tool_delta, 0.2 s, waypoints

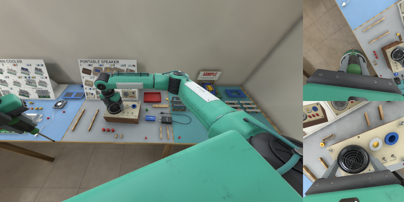R -238 527 406, 0 100 0, 97 0 -26, 96. L -455 340 172, -3 100 2, 67 1 74, 29. Base. Head -20 49. Camera 614, 0 75 66, 100 0 0

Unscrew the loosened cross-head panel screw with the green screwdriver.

R500499497500500501496 L500500499500500499471 B500500500 E500500
